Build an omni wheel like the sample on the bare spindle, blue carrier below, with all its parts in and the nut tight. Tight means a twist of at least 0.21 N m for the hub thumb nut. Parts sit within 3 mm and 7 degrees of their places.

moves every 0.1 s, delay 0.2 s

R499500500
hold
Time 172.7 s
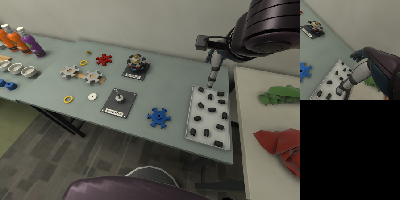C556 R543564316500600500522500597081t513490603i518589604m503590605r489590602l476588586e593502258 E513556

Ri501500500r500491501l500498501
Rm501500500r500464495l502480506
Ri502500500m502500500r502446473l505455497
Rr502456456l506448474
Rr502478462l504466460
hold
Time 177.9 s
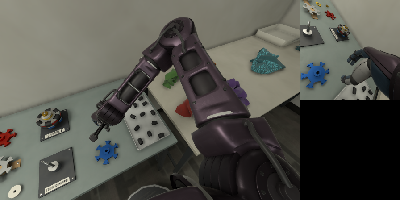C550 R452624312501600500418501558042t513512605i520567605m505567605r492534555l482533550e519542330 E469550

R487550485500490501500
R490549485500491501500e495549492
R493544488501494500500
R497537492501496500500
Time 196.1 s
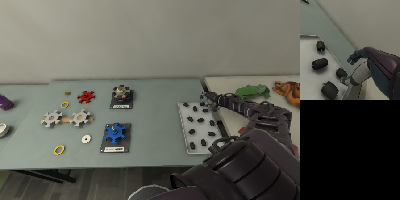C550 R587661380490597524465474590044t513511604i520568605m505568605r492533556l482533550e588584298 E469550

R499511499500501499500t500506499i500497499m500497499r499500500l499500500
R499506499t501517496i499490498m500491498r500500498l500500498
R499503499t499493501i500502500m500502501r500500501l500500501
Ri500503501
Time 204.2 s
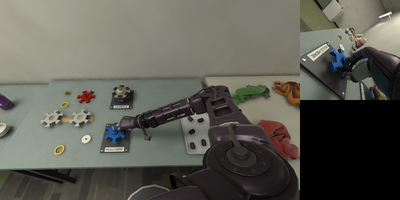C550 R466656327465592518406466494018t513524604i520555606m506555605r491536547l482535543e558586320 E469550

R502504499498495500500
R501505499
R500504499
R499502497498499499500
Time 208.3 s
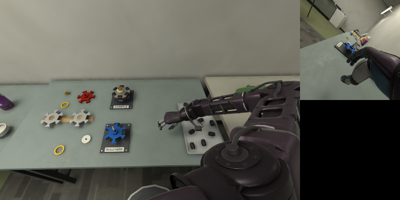C550 R523650326470595497405470494037t513514605i520564606m506564605r492534555l482533550e591566303 E469550

R548509478500499498500
R543512476
R537515476500499499500
R525518482
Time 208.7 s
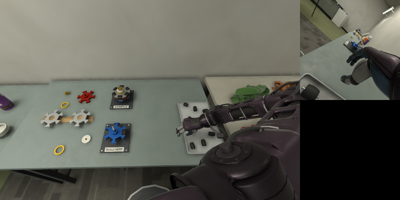C550 R545653318473596498404473493037t513514605i520564606m506564605r492534555l482533550e597559297 E469550

R513519489500500499500
R504513495
R500505498500500499500
hold
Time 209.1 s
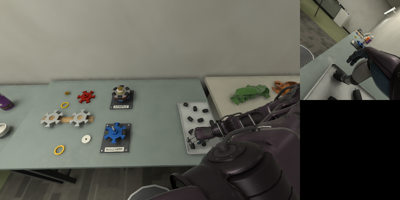C550 R557661310473596498404473493037t513514605i520564606m506564605r492534555l482533550e597562297 E469550

hold
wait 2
R499500501
hold
hold
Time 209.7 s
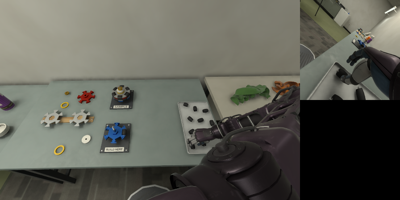C550 R557661310474596498404474493037t513514605i520564606m506564605r492534555l482533550e597562297 E469550

hold
R499508501
R498515502500501500500
R498515501
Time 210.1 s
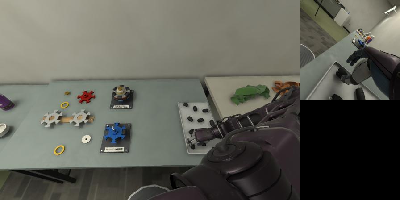C550 R557662311474596498404474493037t513514605i520564606m506564605r492534555l482533550e597562297 E469550

R499511500
R499506500
R499503500
hold
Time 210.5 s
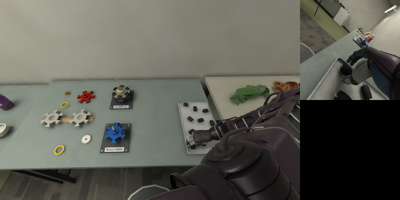C550 R557668311474596498404473494037t513514605i520564606m506564605r492534555l482533550e595568298 E469550

R499501499
hold
Rm499500500
hold
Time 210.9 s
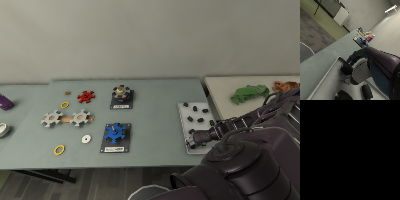C550 R557668311474596499404474494037t512515604i520564606m506564605r492534555l482533550e594568299 E469550

hold
hold
Rt500505500i500494499m500496500
hold
Ri500494500m500496500
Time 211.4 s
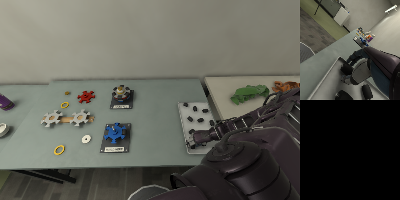C550 R557668311474597499404474494037t512515604i520564606m505564605r492534555l482533550e594568299 E469550

Rt500504500i500496500m500496500
Rt500504500i500496500m500496500
Rt500504500i500495500m500496500
Rt500504500i500496500m500496500
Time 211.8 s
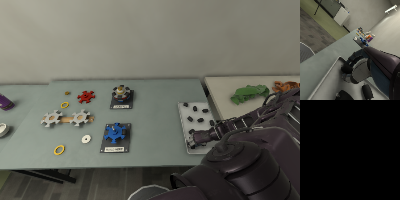C550 R557668311474596498404474494026t512520604i520557605m505559605r492534555l482533550e594569299 E469550

Rt500499500i500501500m500496500
Rt500502500i499499500m501500500
Rt501508498i499496499m500498499r500500499l500500499
Rt501514496i499493498m500496498r500500498l500500498
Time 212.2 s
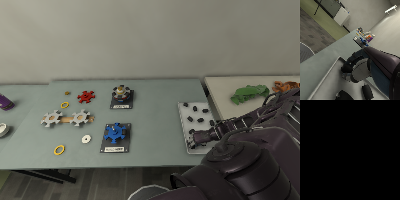C550 R557668311474596498404474494022t512521605i520555605m505555605r492534555l482533550e594569299 E469550

Rt502516495i499492497m500494497l501500498
Rr500500498l501500498
R499496500i499491498m500493498r500500498l501501498
R499489500t501514496r500500498
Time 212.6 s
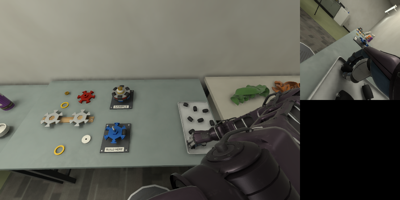C550 R557668311474596498404474494019t512524604i520555605m505555605r492534554l482533548e594569299 E469550

R500485500m499493498r500500498l500500498
R500485500
R500489500r500500498l500500498
hold
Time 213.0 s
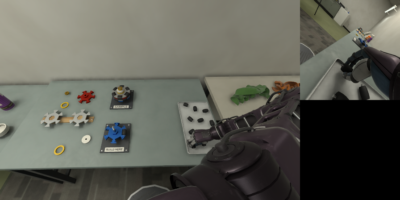C550 R557665311474597499404474494019t512524604i521554606m506555605r492534551l482534546e596565298 E469550

R499498500
Rt502514496r500501498l500501498
hold
hold
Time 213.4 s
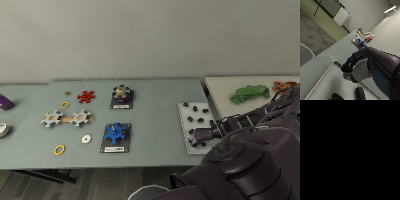C550 R557662311474596498404474494019t512524604i521554606m505555605r492534550l482534545e596563297 E469550

hold
Rr500501499l500501500
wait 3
R490493505501499499500
R478486510501498498500
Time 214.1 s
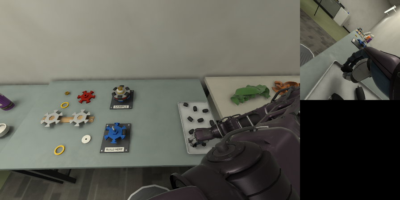C550 R557662311474596498404474494019t512524604i521554606m505555605r492536547l482535543e596563297 E469550

R465482515501496497500
R456480517502494496500
R450479517503492495500
R448479515503490494500
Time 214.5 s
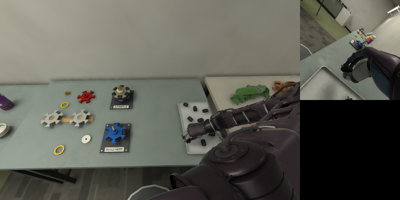C550 R547656316477597499403477489019t512524604i521554606m505555605r492536547l482535543e597560297 E469550

R447481513504489493500
R447482511505489493500
R445483509506487492500e476511526
R445485508507486492500
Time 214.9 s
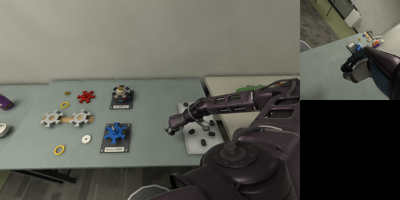C550 R525648322486599501405487474018t512524604i521554606m505555605r492536547l482535543e594562301 E469550

R445487507508486492500
R444488504508486492500
R444488500508486492500
R444489497509486493500
